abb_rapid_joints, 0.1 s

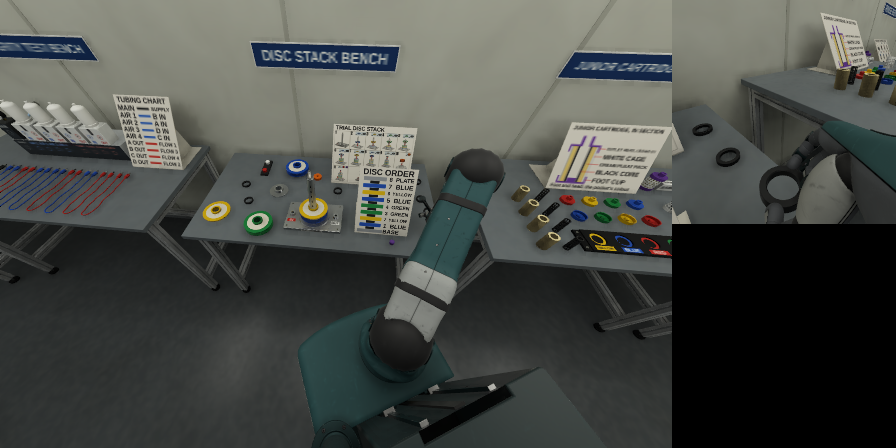R joints 50 53 106 -30 52, 491 -465 93, 62 0 -79, 1 -100 0, 26, tips 16 19 106, 16 75 108, 6 45 63. Torso joints 685. Base. Camera 11 147 850, 58 -21 -79, -34 -94 0
MoveAbsJ [50.4,52.7,106.0,-29.8,52.5], vmax, fine, tool0;
g_MoveTo 26.2;
Set_thumb [16.5,18.9,106.5];
Set_index [16.2,75.4,107.8];
Set_middle [6.2,44.7,63.0];
Set_torso [684.6];
Set_base [0.0,0.0,0.0];

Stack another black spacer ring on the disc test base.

MoveAbsJ [49.7,49.9,109.0,-30.1,52.3], vmax, fine, tool0;
g_MoveTo 10.8;
Set_thumb [17.1,26.1,105.3];
Set_index [17.1,67.1,105.2];
Set_middle [6.2,44.7,62.9];
Set_base [-0.1,0.0,0.0];
